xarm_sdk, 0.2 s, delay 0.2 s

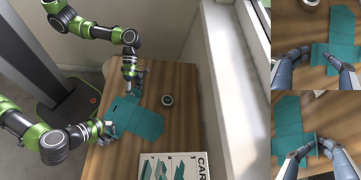R 584 -30 766, 32 29 -90, 13 -96 -26, 0, tips 0 -6 144, 12 7 146, -12 6 146. L 548 194 771, 39 -19 -90, 14 -95 26, 35, tips 0 27 145, 12 -26 146, -12 -25 146. Base. Camera 734 -75 1380, -27 39 -88, 82 58 0
right.set_servo_cartesian([584.3, -29.8, 765.6, -163.9, -20.0, 1.9])
right.set_gripper_position(0)
right.move_thumb(0.0, -5.8, 144.0)
right.move_index(11.5, 7.0, 146.1)
right.move_middle(-11.5, 6.3, 145.7)
left.set_servo_cartesian([548.2, 193.6, 770.7, 163.8, -19.9, 14.2])
left.set_gripper_position(238)
left.move_thumb(0.0, 26.9, 145.3)
left.move_index(11.5, -25.6, 146.5)
left.move_middle(-11.5, -25.4, 146.1)
base.move(0.0, 0.0, 0.0)

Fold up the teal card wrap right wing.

right.set_servo_cartesian([584.7, -29.7, 765.7, -163.9, -20.0, 2.0])
right.move_thumb(0.0, 20.8, 126.5)
right.move_index(11.5, -17.6, 133.0)
right.move_middle(-11.5, -14.9, 133.7)
left.set_servo_cartesian([548.6, 193.7, 770.9, 163.8, -19.9, 14.2])
left.set_gripper_position(178)
left.move_thumb(0.0, 22.9, 145.3)
left.move_index(11.5, -20.6, 146.5)
left.move_middle(-11.5, -21.4, 146.1)
base.move(-0.1, 0.0, 0.0)
